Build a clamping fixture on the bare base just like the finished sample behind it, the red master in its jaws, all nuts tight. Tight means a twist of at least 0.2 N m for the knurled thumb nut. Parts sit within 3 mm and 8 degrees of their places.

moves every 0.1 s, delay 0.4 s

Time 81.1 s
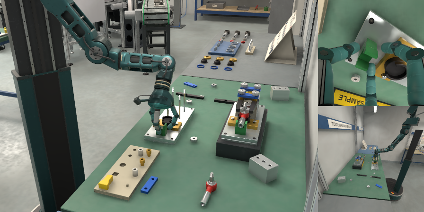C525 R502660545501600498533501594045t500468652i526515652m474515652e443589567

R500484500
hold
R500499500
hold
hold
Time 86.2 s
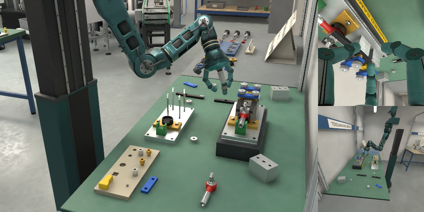C525 R559623550527596506488497599043t500470652i526515652m474515653e485597545

R489512452496489504500
R490512451496488505500
R489512451496488505500
R489512451496488505500
R488512452497488505500
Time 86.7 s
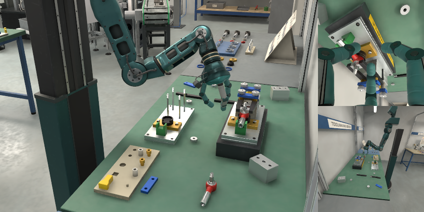C525 R553629523519598505473500596043t500470652i526515652m474515653e478600535

R488512452497489505500
R489512452497490505500
R489513452498491504500
R489514452498492504500
R490517453498495503500
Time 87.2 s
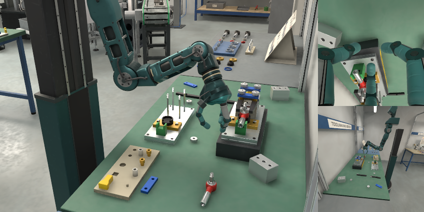C525 R547636496508600503452502588043t500470652i526515652m474515653e474601528

R490520457499498502500
R492524471499500501500
R496524486499501501500
R499516496
hold
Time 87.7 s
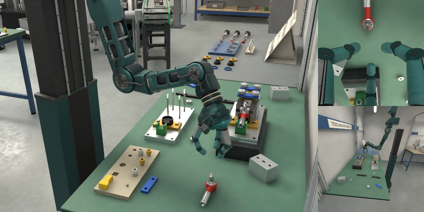C525 R541645471501600501442500581043t500470652i526515652m474515653e476599519

hold
hold
R501507500500499499500
R502514500500498499500
R501518500500498500500
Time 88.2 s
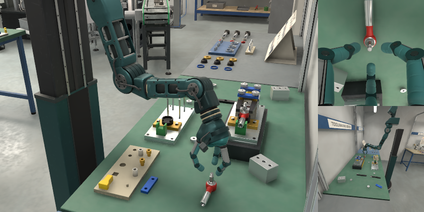C525 R540651467500600500442500582044t500470652i526515652m474515653e476599518

R501519500
R500519500
R500519500
R500518500
R500514500
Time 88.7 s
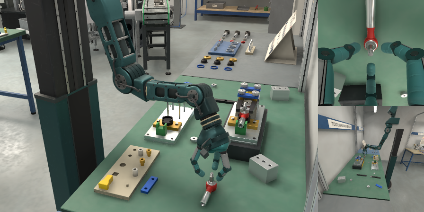C525 R541659467500600500440500580044t500470652i526515652m474515653e476599518

R500508500
hold
hold
hold
Rt500505500i496498500m505497500
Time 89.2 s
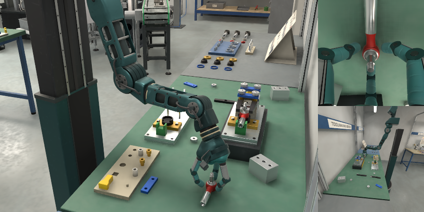C525 R541667467500600500441500580044t500470652i526515652m474515653e477599518

hold
Rt500505500m505497500
Rt500505500i496498500m505497500
Rt500505500i496498500m505497500
Rt500502500m501500500
Rt500507497i492496497m509495496
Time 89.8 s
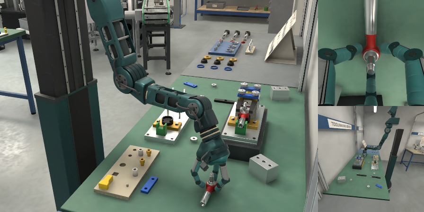C525 R541667467500600500441500580034t500474652i522513652m478513653e477599518

Rt500519491i477487487m525486485
Rt500529483i466480475m536479473
Rt500523488i472484482m530483480
hold
hold
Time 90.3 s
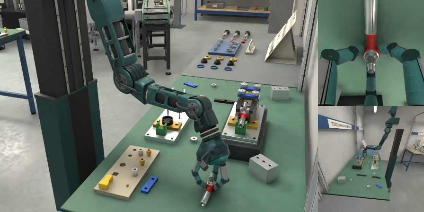C525 R541667467500600500441500580028t500478652i520511652m481511653e477599518

hold
R500499500
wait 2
R499489503
R497479509499499500500
R492476523499500500500
R487478538500502500500t500524487i470483480m531482479
R484482546500504500500t500526485i467481476m534481475
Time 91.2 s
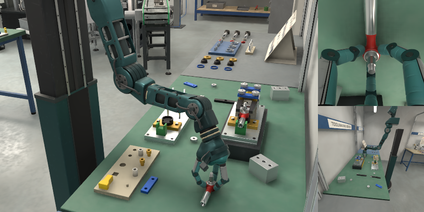C525 R541665467500600500441500580027t500479652i520511652m481511652e476599518

R484487548500505501500t500529483i464480472m537479471
R484490548500505501500t500531481i463479470m538478469
R484490548500506501500i463479470
R484491548500506501500
R484491548500506500500
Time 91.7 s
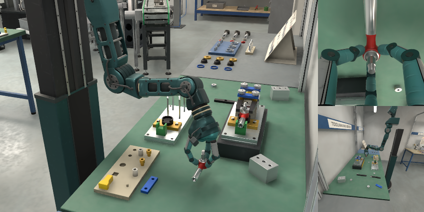C525 R534655486501600499444501583027t500479652i519511652m481511652e464603529

R483490548500505500500
R483490548500504501500
R484491549
R485491549500501501500
R484491548500498501500
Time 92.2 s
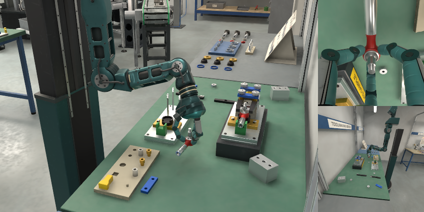C525 R525650512501600498453502588026t500479651i519511652m481511652e451603534

R484491549500496501500
R484491549501493501500
R484493548501490501500
R485501545500488502500
R488508539500489502500
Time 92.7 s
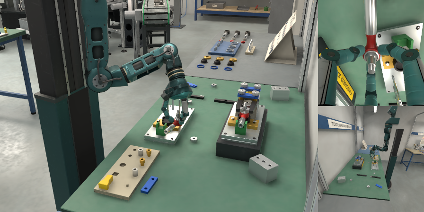C525 R516645538500600496452503588026t500479651i519511652m481511652e448603531

R493513524501493501500
R497514509501497501500
R499509501
R500503500
hold
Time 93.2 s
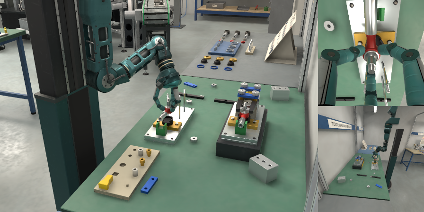C525 R509646559500600496438503578026t500479651i519511651m481511652e450603531

hold
hold
hold
R499502500
R498505499499499500500
R498506499
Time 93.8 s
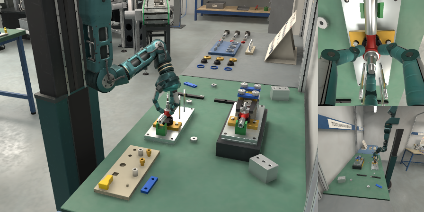C525 R508649559499600497437502578026t500479651i519511652m481511652e450603531

R499505500
R500503500
Rt500530482i462480470m539479469
hold
hold
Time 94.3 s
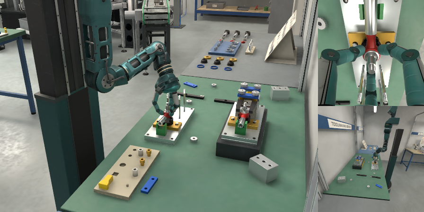C525 R508651559499600496437502577026t500479651i519511652m481511652e450603530

R500504500
R500508500i462480470m539479469
R500506500i462480470m539479469
Ri462480470m539479469
Ri462480470m539479469
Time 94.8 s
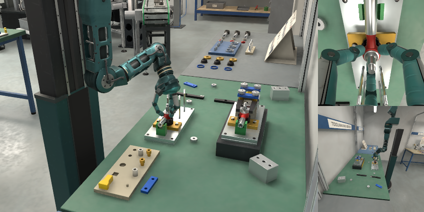C525 R508653559499600496437502577026t500479651i519511652m481511652e449603530

Ri462480470m539479469
R500500500t500523487i469484479m531483479
Rt500508497i488494495m512494495
Rt500499500i500500501m500500501
Rt500499500i501500500m499501500
Rt500499500i501501500m499501500
Rt500499500i501501499m498501500
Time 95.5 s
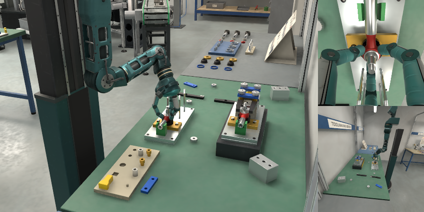C525 R508654559499600496437502577027t500478652i520511652m481511652e449603530

Rt500497499i502501499m497502500
Ri502501499
Rt500499500m497502500
Ri499500500
R500499500t500499500i500500501m498501500
R500492500t500499500
